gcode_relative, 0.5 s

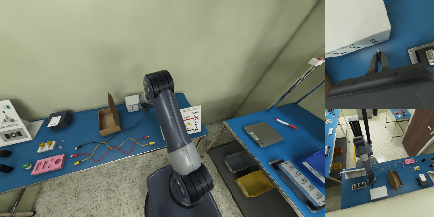R 655 76 51, 40 -2 -91, -6 -100 -1, 11. Base. Camera 17 130 737, 65 -20 -74, -30 -95 0

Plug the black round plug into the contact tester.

G91 G1 X9.1 Y-0.1 Z-6.5 A-0.4 B-0.5 C1.6 S0.4
